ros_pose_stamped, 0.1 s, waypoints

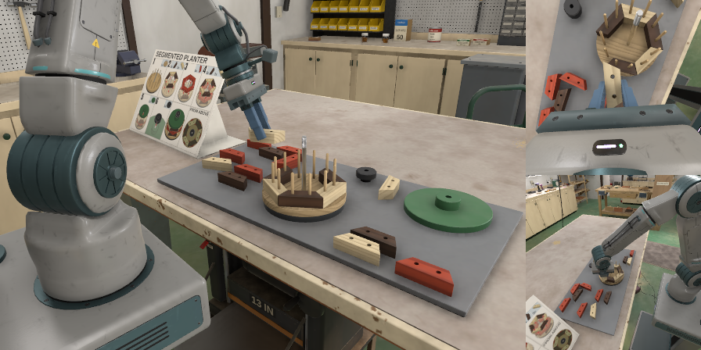R 492 126 149, 18 -34 -92, -87 -49 0, 27. Base. Camera -54 -531 426, 58 70 -41, 76 -65 -4
pose: {position: {x: 0.4916, y: 0.1258, z: 0.1486}, orientation: {x: 0.846, y: -0.496, z: 0.168, w: 0.101}}
gripper: {position: 0.0268}
base: {forward: 0.0000, left: 0.0000, turn_left: 0.000}

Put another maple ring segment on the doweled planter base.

pose: {position: {x: 0.5320, y: 0.0781, z: 0.1484}, orientation: {x: 0.873, y: -0.445, z: 0.176, w: 0.092}}
gripper: {position: 0.0178}
